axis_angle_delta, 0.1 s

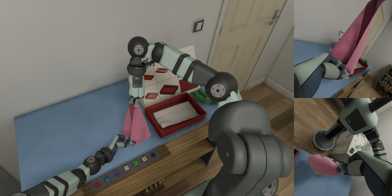R 496 -19 380, 38 5 -92, -88 32 -35, 0, tips 8 46 101, 17 36 103, 4 59 105, -11 46 102. L 459 25 161, -26 -93 -27, -96 27 0, 0, tips 12 -33 106, 17 -42 106, 3 -40 106, -11 -39 102. Base. Camera 8 190 911, 63 -33 -71, -46 -89 0

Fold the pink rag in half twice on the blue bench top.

right position: 0.0 0.0 0.0; thumb: 0.5 0.1 0.0; index: 0.0 0.0 0.0; middle: 0.0 0.0 0.0; ring: 0.0 0.0 0.0
left position: 0.0 0.0 0.0; thumb: 0.1 -1.8 -0.7; index: -0.1 1.0 -0.3; middle: 0.1 0.5 -0.3; ring: 0.0 0.0 0.0
base: 0.0 0.0 0.0
